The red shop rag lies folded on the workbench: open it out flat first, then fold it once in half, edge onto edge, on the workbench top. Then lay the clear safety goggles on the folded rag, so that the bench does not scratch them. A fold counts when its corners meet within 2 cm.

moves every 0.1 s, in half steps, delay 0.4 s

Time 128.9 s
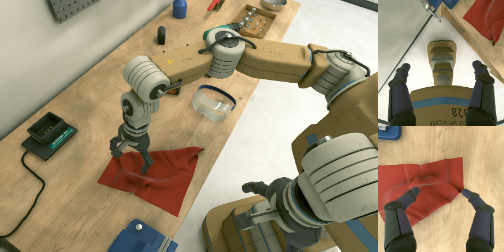C556 R471661322480597484413490549088t500448646i500552647e530588361 L545609268500600500473500596126t500575646i500426647e595539236

R509498493506478501500t500512500i500488500
R511500490508470501500i500488500
R513500488510466501500i500488500e502488469
R514500488512464502500t500510500i500488500
R514498488512464502500t500512500i500488500
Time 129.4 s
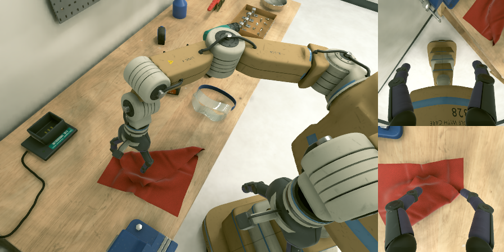C556 R471661322480597485411489545074t500456646i500546647e530588361 L545609268500600500473500596126t500575646i500426647e595539236

R514500488512464502500t500512500i500488500
R514500488512464502500t500513500i500488500
R514500488512464500500t500503499i500497499e504488469
R515500490512464500500t500506498i500492497e504490471
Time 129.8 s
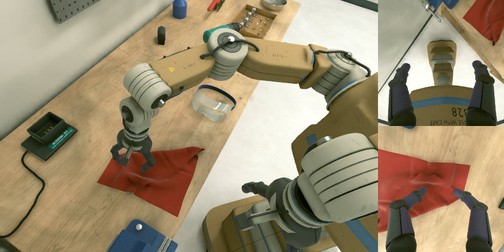C556 R472661320483598487403486522051t500464646i500532647e530586356 L545609268500600500473500596126t500575646i500426647e596539236

R514498488512464502500t500502500i500498500
R512502486512464502500t500506499i500494499
R510502486514466502500t500507498i500491497
R508502487516466502500t500500501i500500501
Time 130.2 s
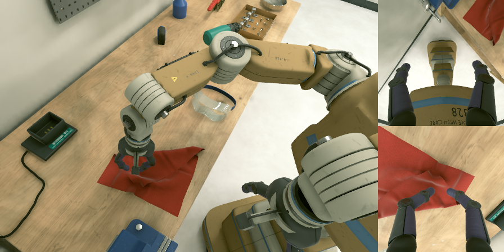C556 R475662318485598491401484494024t500479646i500519647e531584352 L545609268500600500473500596126t500575646i500426647e596539236

R508502487516466502500t500501500i500498500
R506504487517466504500t500498501i500502502
R506504487517466504500t500499501i500503502
R508504487519466503500i500504501
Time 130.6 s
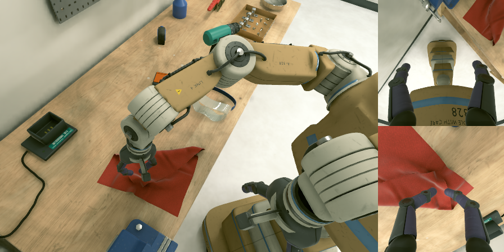C556 R476663315485599497407485466012t500485644i500513645e532583346 L545609268500600500473500596126t500575646i500426647e596539236

R508504487519466503500
R508504487517466504500i500501500
R508504487517468504500
R508504487517468504500
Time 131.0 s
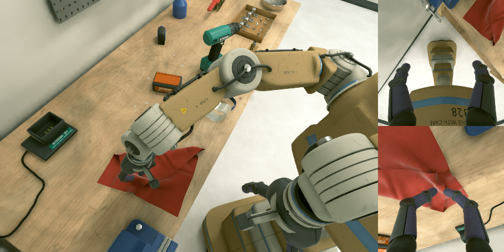C556 R476664312483598505419489442013t500484646i500514646e534584337 L545609268500600500473500596126t500575646i500426647e596539236

R509504489514470502500
R507502493512478502500
R505500495508486503500
R506498497504492501500
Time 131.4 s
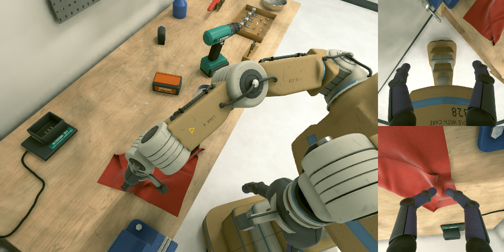C556 R477666310479597513436496423016t500483646i500516646e536585331 L545609268500600500473500596126t500575646i500426647e596539236

hold
hold
hold
hold
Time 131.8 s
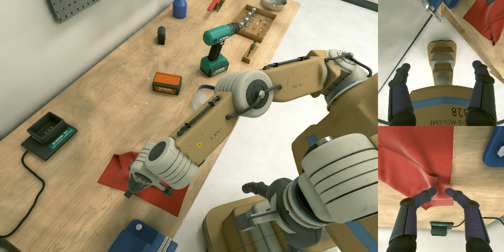C556 R477667308475595517450503413016t500483646i500516647e538586327 L545609268500600500473500596126t500575646i500426647e596539236

R505498503
hold
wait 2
R506500501 Le492494497
R506506501498500498500
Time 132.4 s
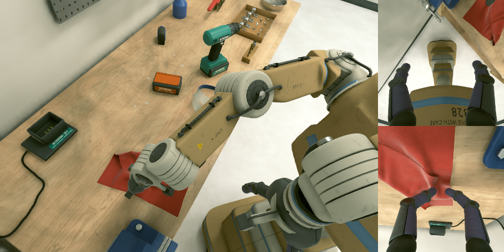C556 R477667308475595518452503413016t500483646i500516647e538585327 L545609268500600500473500596126t500575646i500426647e596539236

R506514501
R508520501497500496500
R508514501
R506508501
R506504501
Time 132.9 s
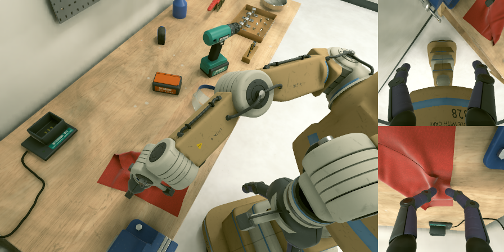C556 R477668308475595517452503413016t500483646i500516647e537585327 L545609268500600500473500596126t500575646i500426647e595538235

hold
hold
hold
R504498501
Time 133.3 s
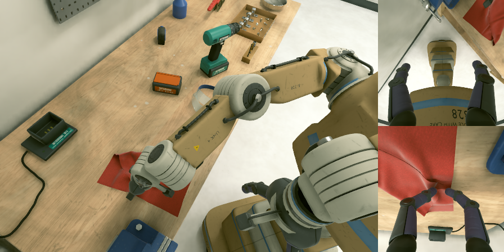C556 R478672308477596516452503413016t500483646i500516647e537588327 L545609268500600500473500596126t500575646i500426647e595538235

R504500501500502498500
R506502499
R506504499
R504504501
R505504503
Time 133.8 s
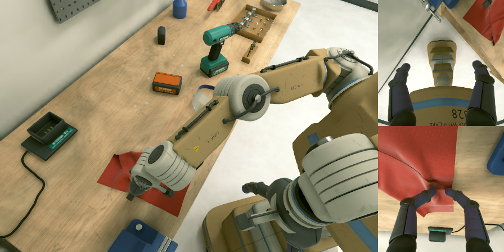C556 R478672308477596516451503413016t500483646i500516647e537588327 L545609268500600500473500596126t500575646i500426647e595538235

R506504501
R506504501
R506504501
R506496501
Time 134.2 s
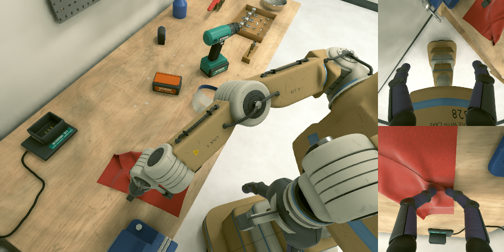C556 R478674307478596516451503413016t500483646i500516647e538590325 L545609268500600500473500596126t500575646i500426647e595538235

hold
hold
hold
hold
